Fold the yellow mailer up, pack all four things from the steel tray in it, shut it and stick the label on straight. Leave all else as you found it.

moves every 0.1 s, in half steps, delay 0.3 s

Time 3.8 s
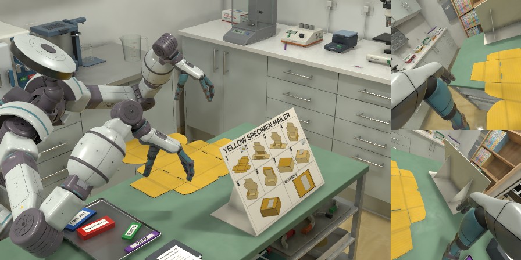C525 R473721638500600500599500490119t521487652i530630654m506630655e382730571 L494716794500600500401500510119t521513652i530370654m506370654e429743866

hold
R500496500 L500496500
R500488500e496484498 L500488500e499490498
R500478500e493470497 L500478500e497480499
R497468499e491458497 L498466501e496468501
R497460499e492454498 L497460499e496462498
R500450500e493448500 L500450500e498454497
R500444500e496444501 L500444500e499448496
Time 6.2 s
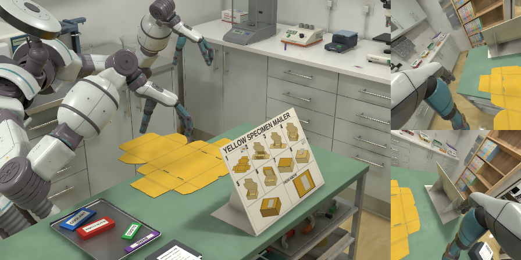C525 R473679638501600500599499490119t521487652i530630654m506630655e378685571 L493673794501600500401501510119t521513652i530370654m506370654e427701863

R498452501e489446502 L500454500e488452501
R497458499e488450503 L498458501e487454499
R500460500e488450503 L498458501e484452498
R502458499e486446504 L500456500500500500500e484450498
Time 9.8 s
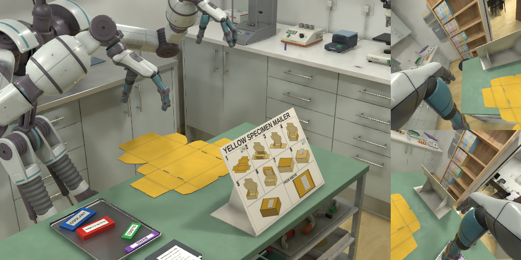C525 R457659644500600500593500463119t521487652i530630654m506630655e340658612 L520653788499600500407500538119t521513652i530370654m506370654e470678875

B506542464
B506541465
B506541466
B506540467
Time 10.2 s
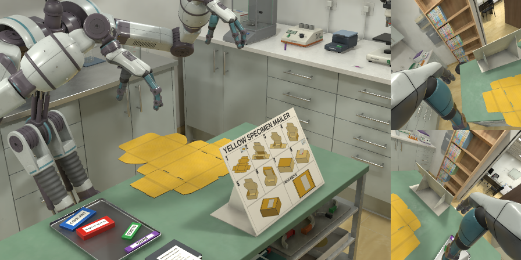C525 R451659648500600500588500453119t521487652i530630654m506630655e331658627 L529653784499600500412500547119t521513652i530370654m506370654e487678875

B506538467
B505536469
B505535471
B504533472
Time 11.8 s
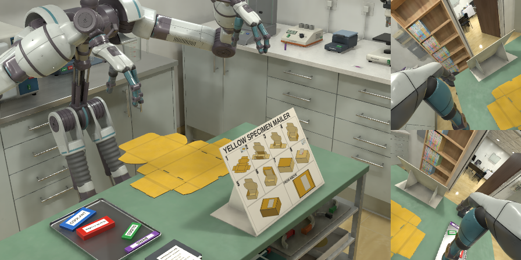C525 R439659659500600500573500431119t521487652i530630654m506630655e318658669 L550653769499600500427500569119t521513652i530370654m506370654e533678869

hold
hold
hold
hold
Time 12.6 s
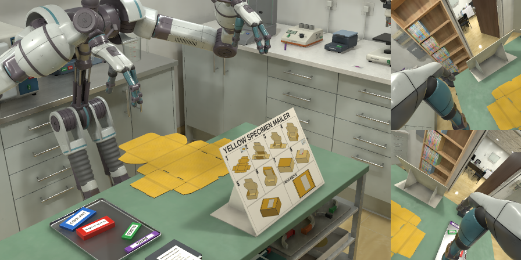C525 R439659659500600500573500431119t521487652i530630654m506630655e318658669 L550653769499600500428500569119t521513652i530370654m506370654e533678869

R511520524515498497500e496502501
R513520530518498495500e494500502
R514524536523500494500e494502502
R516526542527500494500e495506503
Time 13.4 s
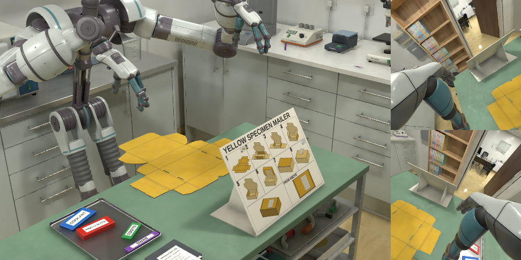C525 R444666670505597523574512433119t521487652i530630654m506630655e317660670 L550653769500600500428500569119t521513652i530370654m506370654e533678869

R518522567547506495500e492510503
R516520571550508496500e493512504
R517516573555508497500e492514506
R517510573561510498500e490514507
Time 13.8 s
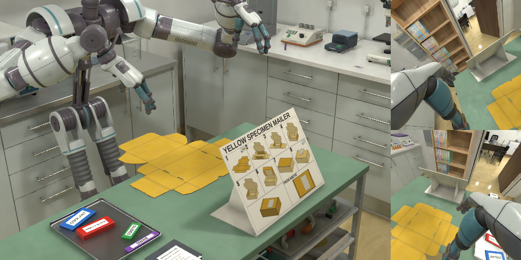C525 R448671683510587548573526437119t521487652i530630654m506630655e316663670 L550653769500600500428500569119t521513652i530370654m506370654e533678869

R517506573565514500500e489514505
R517498568567516503500e489516505
R516494564571518506500e489518505
R518484555574522511500e488516508
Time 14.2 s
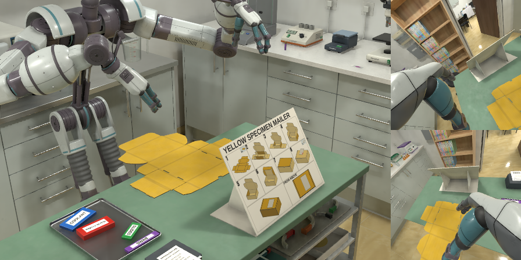C525 R451673699515563576570548447119t521486652i530630654m506630655e315665671 L550653769500600500428500569119t521513652i530370654m506370654e533678869

R518484548578524513500e488516508
R520478537580524516500e487516509
R521484524584526521500e487518509
R526480509586528524500e487516509
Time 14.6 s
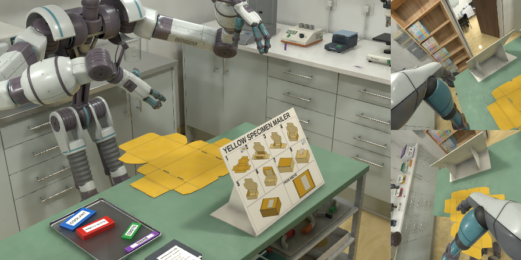C525 R455670713524521595560573468119t521486652i530630654m506630654e313668673 L550653768499600500428500569119t521513652i530370654m506370654e533678869

R526486495587528529500e486516507
R528494484589528532500e486518507
R537494468592530533500e488518508
R557482455593536532500e503520505
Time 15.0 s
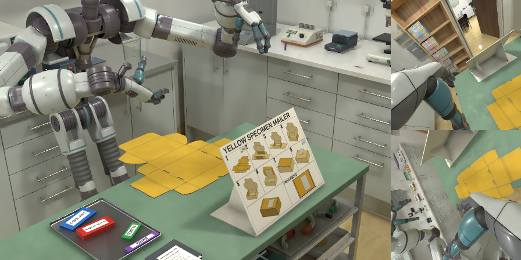C525 R461663717542472586545589506119t521486652i530630654m506630654e310672674 L550653769500600500428500569119t521513652i530370654m506370654e533678869

R575464443587540526500e520520501
R583456440580540523500e531520496
R579458435578540523500
R572472435580538523500
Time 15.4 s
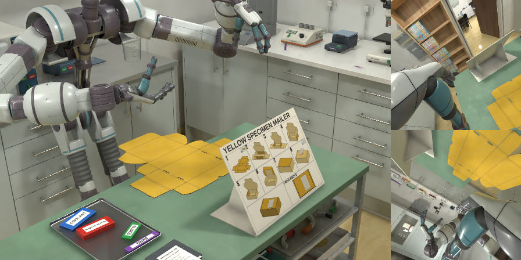C525 R471659708567441545533578553119t521486652i530630654m506630654e311675675 L550653768500600500428500569119t521513652i530370654m506370654e533678869

R563484436580536523500
R554496440582532522500
R547510445582530522500
R542524451583530524500
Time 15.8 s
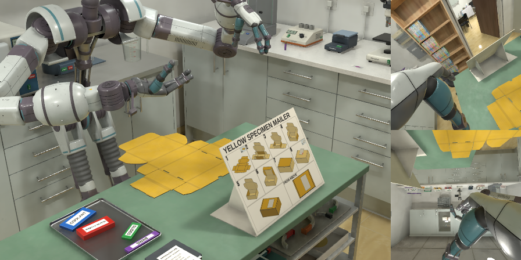C525 R489652690583446486542542580119t521486652i530630654m506630654e319679674 L550653769500600500428500569119t521513652i530370654m506370654e533678869

R537534461582530525500
R531542470580528523500e541512497
R523550480578528523500
R516554484578528523500
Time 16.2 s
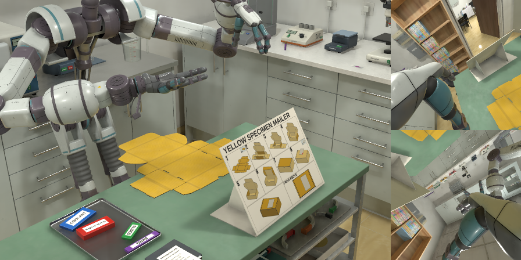C525 R497656679583474450553507584119t521486652i530630654m506630654e327682673 L550653769500600500428500569119t521513652i530370654m506370654e533678869

R510554493575528522500e538508499
R504556502572528522500e538502499
R497554507568528522500e535502498
R494554509567530521500e534506501
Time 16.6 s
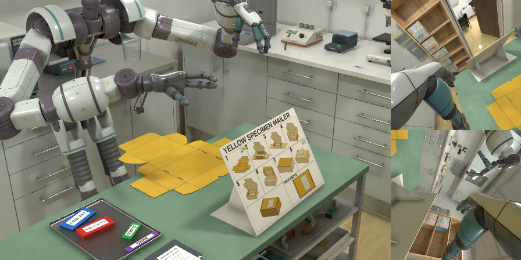C525 R501669674572520433570474567119t521486652i530630654m506630654e335685673 L550653769500600500428500569119t521513652i530370654m506370654e533678869

R489550509563532518500e534506501
R487544513559534516500e533504502
R484542516554534517500e532506501
R481538518550534517500e530504502
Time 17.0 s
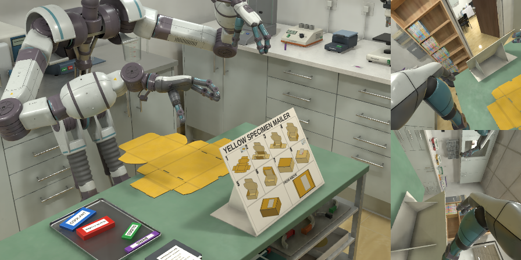C525 R499682676553560440585460535119t521486652i530630654m506630654e342686673 L550653769500600500428500569119t521513652i530370654m506370654e533678869

R480536521547532517500e529504500
R478530522542532516500e527502501
R478528522539530515500e526504502
R479522523533528514500e524502503
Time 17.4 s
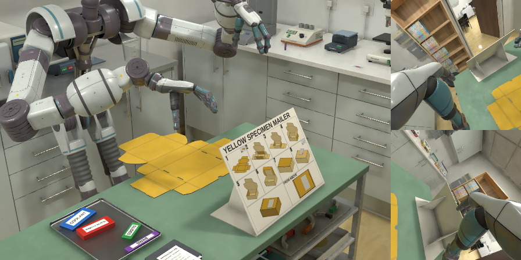C525 R494692680530587460594465495119t521486652i530630654m506630654e347687674 L550653769500600500428500569119t521513652i530370654m506370654e533678869

R480520521531528513500e523500502
R480518521526526514500
R482514519523524513500
R482510517519520511500
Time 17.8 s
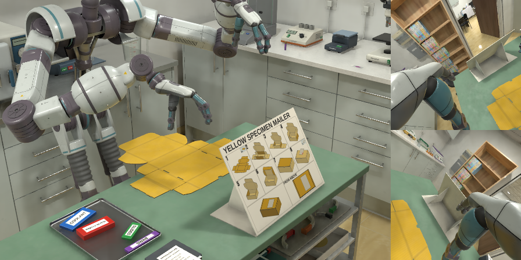C525 R490697685517596477593477471119t521486652i530630654m506630654e352688674 L550653769500600500428500569119t521513652i530370654m506370654e533678869

R484508516517518511500
R484508513516516509500
R487506513513514508500e512496499
R489506509509512506500
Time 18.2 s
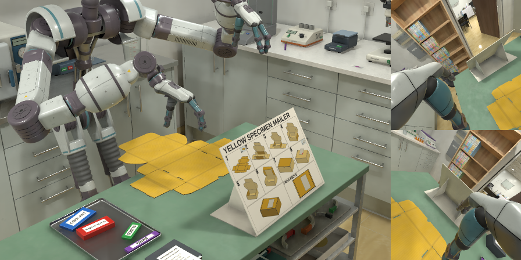C525 R485700689507599491588490454119t521486652i530630654m506630654e355689675 L550653769500600500428500569119t521513652i530370654m506370654e533678869

R493504507506508506500
R495504503505506504500
R497500502
hold
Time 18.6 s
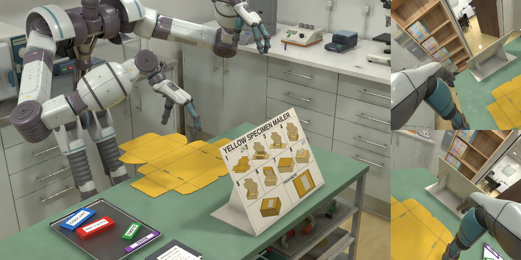C525 R483702692501600498584498445119t521486652i530630654m506630654e357688675 L550653769500600500428500569119t521513652i530370654m506370654e533678869

R500500500
hold
hold
hold
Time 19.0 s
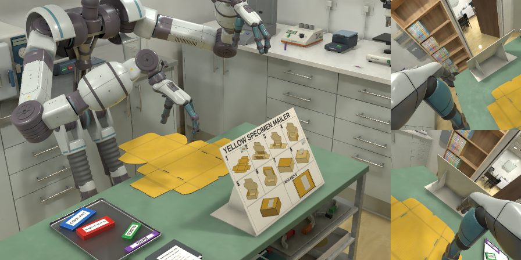C525 R482702693500600500583500444119t521486652i530630654m506630654e357688675 L550653769500600500428500569119t521513652i530370654m506370654e533678869

Ri499500500m500497500
Ri497500500m500476497
Ri494500500m501443479
Ri493500499m502434451
Rm502456446
Rm502484464
hold
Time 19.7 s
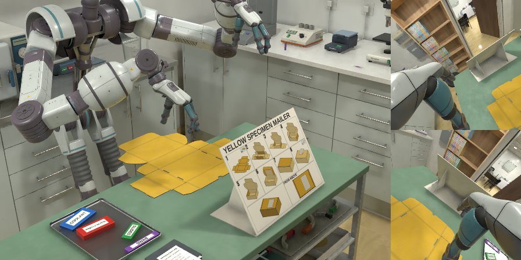C525 R482702693500600500583500444100t521486652i525629653m506584641e357688675 L550653769500600500428500569119t521513652i530370654m506370654e533678869

Rm500499496
Rt500501500i500501500 Lt500499500i500501500m500501500
R500502500t500502501 L496504498500506500500t500497501i500503501m500504500e502494513
R503506501501502502500t500505501i500499500 L491512494500514500500t500492502i500505502m500505500e503484529
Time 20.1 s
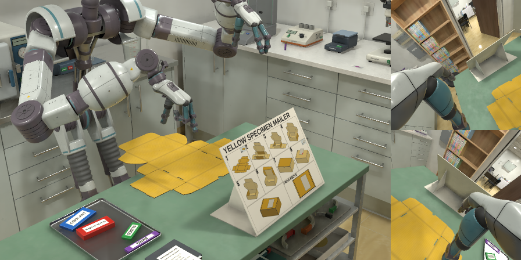C525 R482702693500600500583500444084t522486652i522626654m509555594e357688675 L550653769500600500428500569119t521513652i530370654m506370654e533678869

R506510498502504503500t500506502i500497501m500500499 L483526489500522500500t500497501i500502501m500501500e502478547
R511514498t500503501 L477540484500528500500t500496500i500504500m500502500e499484549
R514522496502502503500t500503500i500496500 L468556478498532501500t500496500i500505500m500505500e493508536
R517528496502504503500t500502500 L460566472498534501500i500503499
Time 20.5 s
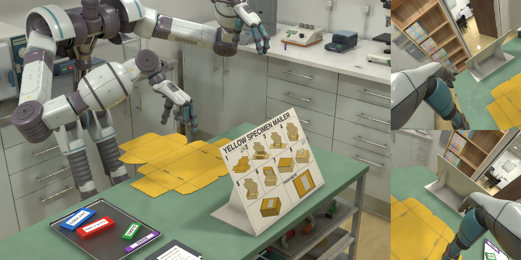C525 R482703693499600501582501443080t522489653i522625654m508554593e358689675 L549655768500600500432500573114t522508653i530375655m506374654e533675874

R517532493502504503500t499503500i499496500 L453580466498536501500t500496500i500503500m500505500
R520536494502504503500t499504500i499497500 L450586464498538501500t500496500i500504500m500506500
R522540493502504503500i500495500 L446592462498538501500t500493500i500507500m500508500
R524542493502504503500t500503500i500496500 L443592461498540501500t500496500i500509500m500505500
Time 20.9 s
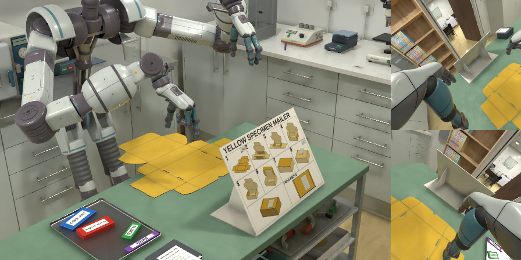C525 R485707692497600502581504441073t522494654i522620655m508555593e361691676 L542666763500600501450500586104t522504654i530380655m506378654e532679879

R524544493503504505500t500503500i500496500 L442594460500540500500t500495500i500510500m500505500
R526546492503504505500t500503500i500496500 L443594461500540500500t500496500i500504500m500506500
R526548492504506502500t500506500i500496500e518512509 L446594462498540501500t500494500i500504500m500508500
R525548491504506502500t500503500i500496500 L450590464499538503500t500492500i500504500m500505500
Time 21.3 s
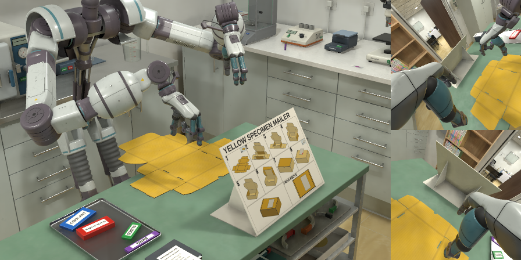C525 R489715690494600505579507439066t521499654i521615655m508555593e365694678 L531685755500600500475500597089t522497654i530389655m506386654e528689878

R525548491502504503500t500505500i500496500 L455582468501536502500t500490500i500508500m500506500
R526546492502504503500t500502500i500496500 L458576470500534500500t500491500i500504500m500505500
R525548491502504503500t500505500i500496500 L463572477498532501500t500498500i500504500m500505500
R526546492502504503500t500507499i500495498 L467568479498528501500t500498500i500505500m500505500
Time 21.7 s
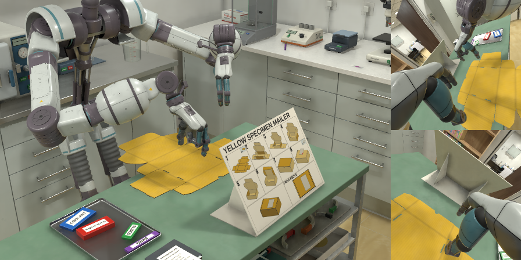C525 R495725689491599508576512436058t521504654i521610655m508555593e369696681 L520703748500600501502499600074t522489654i530395655m506394654e524698874

R524542493502504503500t500509494i500495496 L468564478498524501500t500498500m500505500
R522538493502504503500t501508491i501495492 L468566478500524500500t500497500i500504500m500505500
R520536494502504503500t501504493i501496492 L468568478500524500500t500496500i500503500m500505500
R517532493502504503500t500500498i501496492 L468568478500524500500t500496500i500503500
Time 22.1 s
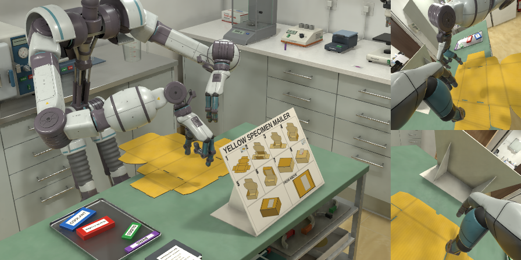C525 R500734687489599510574515435047t521511653i521603653m508555593e374700683 L513717743500600500524500597062t522484654i530402655m506401654e521704872

R516528494502504503500t501502494i501496492 L470566477500524500500t500496500i500503500m500503500
R514522496501504502500t502505490i502496492 L471562478500524500500t500496499i500504499
R509516496501504502500t501505491i501496494 L475558481498522501500t499500500i500501500m500501500
R506510498t501505493i501497497 L477554484498522501500t500498500i500502500m500502500
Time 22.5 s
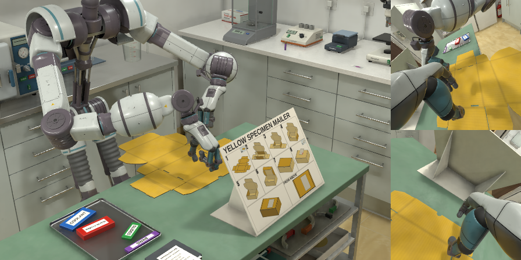C525 R503741686486598513572519433038t522517646i523596643m508555593e379701686 L506731738500600501540499592053t522479654i530406655m506406654e518710867

R503504501501502502500t500501501i500499500 L481546486500520500500t500497500i500502500m500501500
R501502502t500505501i501495499m500500498 L482538488500518500500t501489498i500507499m500504499
Rt500500498i500499499m500500501 L487528492500516500500t500499500i500502500m500502500
Rt500502496i500499499m500500501 L492520496500514500500t500499500m500501500
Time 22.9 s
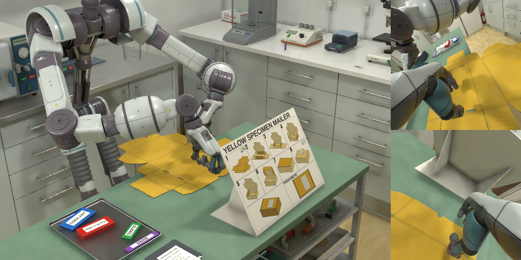C525 R505744686485598514570521432029t524524635i525591636m508555593e381702687 L501742734500600500554500584048t522477653i530409655m506408654e515714863

Rt500500498i499502500 L495510496500510500500t500493499i500505499m500502500
Ri500501500 Lt499500500i501500500m500501500
L500500500i500498500
Li500497501
